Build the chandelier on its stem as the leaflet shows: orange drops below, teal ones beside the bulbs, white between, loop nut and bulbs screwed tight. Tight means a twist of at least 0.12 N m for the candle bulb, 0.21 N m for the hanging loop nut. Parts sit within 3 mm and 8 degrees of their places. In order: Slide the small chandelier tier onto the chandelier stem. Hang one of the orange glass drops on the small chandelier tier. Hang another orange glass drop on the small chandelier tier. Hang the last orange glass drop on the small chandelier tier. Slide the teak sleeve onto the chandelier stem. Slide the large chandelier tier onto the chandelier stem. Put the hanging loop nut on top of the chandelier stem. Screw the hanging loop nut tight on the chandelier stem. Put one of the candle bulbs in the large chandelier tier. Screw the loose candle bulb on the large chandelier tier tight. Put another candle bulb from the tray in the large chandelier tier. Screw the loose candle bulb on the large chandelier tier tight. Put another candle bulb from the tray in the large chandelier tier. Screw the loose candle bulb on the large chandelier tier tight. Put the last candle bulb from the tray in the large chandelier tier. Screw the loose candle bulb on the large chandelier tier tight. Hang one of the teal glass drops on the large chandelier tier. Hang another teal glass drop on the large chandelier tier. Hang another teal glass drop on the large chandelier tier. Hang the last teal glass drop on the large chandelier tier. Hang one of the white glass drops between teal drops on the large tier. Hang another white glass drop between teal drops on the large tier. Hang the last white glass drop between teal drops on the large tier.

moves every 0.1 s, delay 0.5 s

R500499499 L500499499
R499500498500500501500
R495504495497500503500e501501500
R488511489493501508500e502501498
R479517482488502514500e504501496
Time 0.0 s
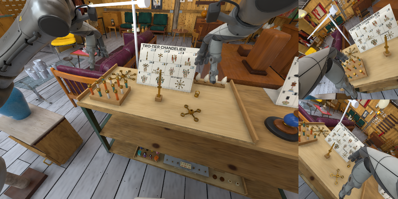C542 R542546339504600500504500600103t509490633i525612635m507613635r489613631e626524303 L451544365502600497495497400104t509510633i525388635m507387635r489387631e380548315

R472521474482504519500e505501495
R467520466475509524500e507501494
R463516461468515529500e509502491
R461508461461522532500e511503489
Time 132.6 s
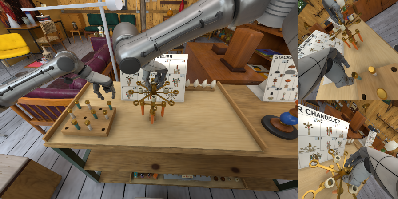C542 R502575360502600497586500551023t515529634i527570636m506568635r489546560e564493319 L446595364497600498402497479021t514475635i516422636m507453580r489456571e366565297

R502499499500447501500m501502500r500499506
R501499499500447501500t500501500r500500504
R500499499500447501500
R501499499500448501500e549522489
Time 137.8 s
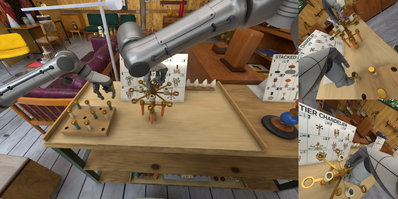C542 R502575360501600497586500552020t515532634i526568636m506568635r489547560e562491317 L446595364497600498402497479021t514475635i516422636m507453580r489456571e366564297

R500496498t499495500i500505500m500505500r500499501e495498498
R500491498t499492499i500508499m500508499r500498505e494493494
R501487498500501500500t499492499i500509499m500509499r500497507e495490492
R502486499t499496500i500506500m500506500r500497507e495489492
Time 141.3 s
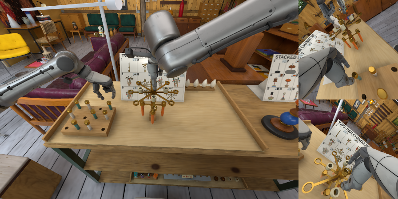C542 R500569354506600500491500600040t512512634i516589636m507547580r489544571e588488309 L446595364498600498402497479021t514475635i516422636m507453580r489456571e365564297

R500498500499455501500t500503499i500495499e511556526
R501499499499452501500t500501500i500499500e501564532
R502499499499449501500t500501500i500501500
R500499499498446500500
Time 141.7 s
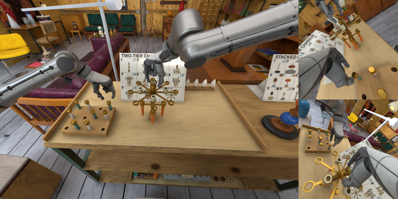C542 R504569351504600503419501558029t513519634i516581636m507547580r489544571e605496307 L446595364497600498402497479021t514475635i516422636m507453580r489456571e365565297

R499498498498445500500
R499499497498445500500i500499500e451522527
R500499498499445499500t501504500i500495500
R500498498499446499500t501505500e443508519
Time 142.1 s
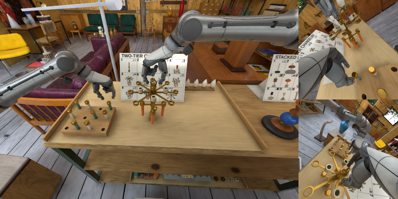C542 R507569351501600505400501502026t514521634i516579635m507547580r489544571e608514315 L446595364497600498402497479021t514475635i516422636m507453580r489456571e365565297

R500499498499463499500i500495500
R500499498499485499500t501504500i500495500
R501499498t501504500i500495500
Ri500495500
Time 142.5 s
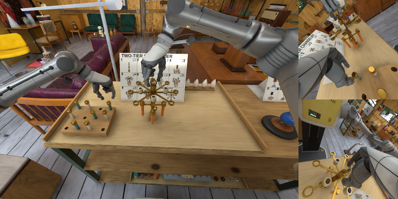C542 R510568354497600503429500429026t514521634i517580636m507547580r489544571e594527326 L446595364497600498402497479021t514475635i516422636m507453580r489456571e365564297

R501499498500506499500t501504500i500495500
R500500499500514500500t501504500i500494500
R501500499500528500500i500494500
R502499498500542500500t500504500i500494500e539494487
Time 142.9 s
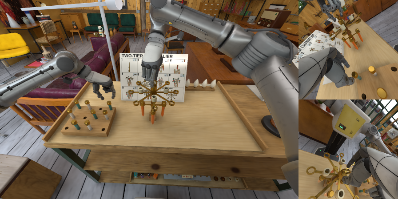C542 R511568356496600501465500406016t515528634i517572636m507547580r489544571e579529331 L446595364497600498402497479021t514475635i516422636m507453580r489456571e366564297

R502498498501549501500t501504500i501494500
R502498498501550501500t501504500i501494500e544484478
R501498498501550501500t501504500i501494500
R501499499501551502500t500503499i500495498
